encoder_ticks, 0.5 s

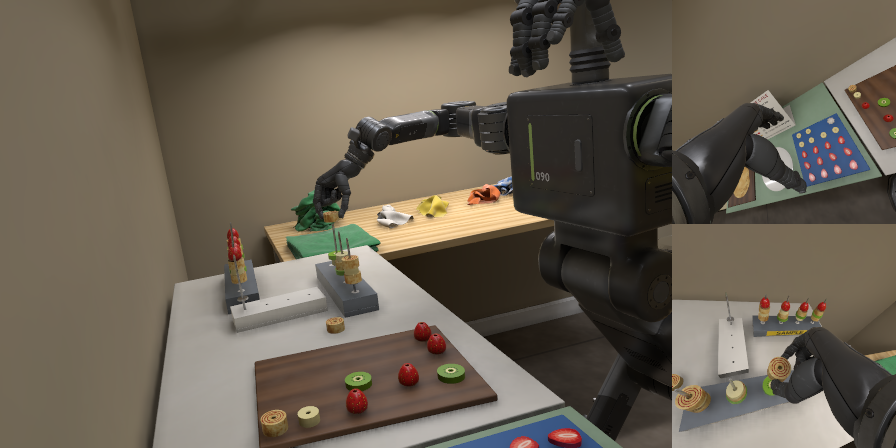R joints 87 111 -85 128 -112 55 -108, 346 -470 194, 24 29 -93, 76 -64 0, 20, tips 15 22 124, 15 71 125, 6 44 66, -10 42 58, -21 41 53. L joints 118 62 -56 104 91 -115 40, 360 327 484, 0 0 -100, -100 1 0, 96, tips 15 12 123, 21 -106 124, 4 -106 125, -13 -107 122, -28 -104 102. Torso joints 337. Base. Camera 785 761 480, -33 -91 -23, -92 37 -13
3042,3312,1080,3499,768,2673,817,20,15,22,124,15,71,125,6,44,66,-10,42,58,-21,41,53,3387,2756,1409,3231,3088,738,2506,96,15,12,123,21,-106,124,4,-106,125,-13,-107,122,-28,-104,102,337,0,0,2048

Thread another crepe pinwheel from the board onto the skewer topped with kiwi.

3036,3313,1067,3501,754,2659,825,5,16,27,123,16,67,124,6,44,66,-10,42,58,-21,41,52,3387,2756,1409,3231,3088,738,2506,96,15,12,123,21,-106,124,4,-106,125,-13,-107,122,-28,-104,102,337,0,0,2048
